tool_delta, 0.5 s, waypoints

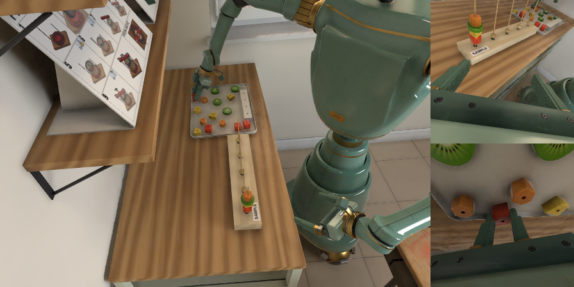R -158 929 1228, -44 88 -15, 32 0 -95, 27. L 232 816 503, -61 45 65, 73 0 68, 110. Camera 1719, -5 72 69, 100 6 0

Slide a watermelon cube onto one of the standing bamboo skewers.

R480502463500500500497 L500500500
